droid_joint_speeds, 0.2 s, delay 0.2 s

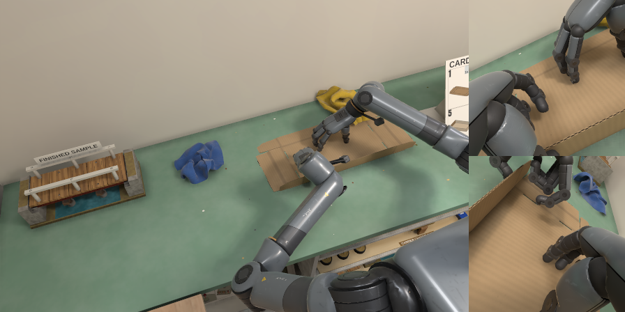R joints 46 34 -33 75 80 -74 -51, 645 -123 16, 2 2 -100, 18 98 2, 87, tips 16 -5 124, 28 97 125, 6 99 124, -17 99 121. L joints 34 35 -52 111 19 -70 71, 563 5 31, 1 -26 -97, -100 5 -3, 29, tips 17 -15 108, 27 -78 109, 6 -44 75, -13 -40 67. Torso joints 655. Camera -50 464 1027, 60 -19 -77, -38 -92 -7

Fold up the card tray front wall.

[0.00, 0.00, 0.00, 0.00, 0.00, 0.00, 0.00, 0.25, 0.000, 0.013, -0.001, -0.002, -0.007, 0.001, 0.000, 0.000, 0.000, 0.000, 0.000, 0.000, 0.00, 0.00, 0.00, 0.00, 0.00, 0.00, 0.00, 0.69, 0.000, 0.000, 0.000, 0.000, 0.000, 0.000, 0.000, 0.000, 0.000, 0.000, 0.000, 0.000, 0.000]
